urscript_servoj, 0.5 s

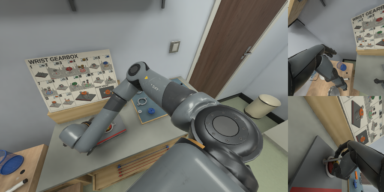R joints 85 27 -106 105 55 -101 119, 504 -48 43, -9 -43 -90, 91 -40 10, 6, tips 17 30 108, 25 59 109, 6 45 64, -14 43 56. L joints 90 87 -49 111 -96 102 -115, 480 218 432, 0 0 -100, -92 -40 0, 96, tips 17 13 122, 29 -106 123, 6 -107 125, -18 -107 121. Torso joints 724. Base. Head -38 45. Camera 114 -50 602, 55 -44 -71, -62 -78 0
servoj([1.4859, 0.4636, -1.8518, 1.8308, 0.9602, -1.7695, 2.0801]) # right
rq_move(240) # right
set_thumb([0.017, 0.030, 0.108]) # right
set_index([0.025, 0.059, 0.109]) # right
set_middle([0.006, 0.045, 0.064]) # right
set_ring([-0.014, 0.043, 0.056]) # right
servoj([1.5720, 1.5264, -0.8504, 1.9442, -1.6793, 1.7859, -2.0044]) # left
rq_move(0) # left
set_thumb([0.017, 0.013, 0.122]) # left
set_index([0.029, -0.106, 0.123]) # left
set_middle([0.006, -0.107, 0.125]) # left
set_ring([-0.018, -0.107, 0.121]) # left
set_torso([0.724])
set_base([0.000, 0.000, 0.0000])
set_head([-0.6710, 0.7859])

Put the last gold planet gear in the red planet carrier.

servoj([1.4814, 0.4623, -1.8561, 1.8284, 0.9560, -1.7667, 2.0822]) # right
rq_move(255) # right
set_thumb([0.019, 0.034, 0.106]) # right
set_index([0.025, 0.055, 0.106]) # right
set_middle([0.006, 0.045, 0.063]) # right
set_ring([-0.013, 0.042, 0.056]) # right
servoj([1.5723, 1.5252, -0.8509, 1.9429, -1.6800, 1.7860, -2.0047]) # left
set_base([0.000, 0.000, -0.0002])
